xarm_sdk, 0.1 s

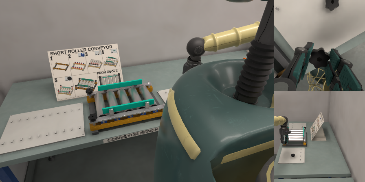R 520 -215 124, 0 0 -100, -77 -64 0, 36. Base. Camera -157 282 659, 79 -24 -56, -31 -95 -2
arm.set_servo_cartesian([520.2, -215.0, 124.3, 179.9, -0.3, -50.4])
arm.set_gripper_position(271)
base.move(0.0, 0.0, 0.0)

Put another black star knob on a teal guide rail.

arm.set_servo_cartesian([517.1, -179.4, 134.3, 180.0, -0.2, -22.0])
arm.set_gripper_position(197)
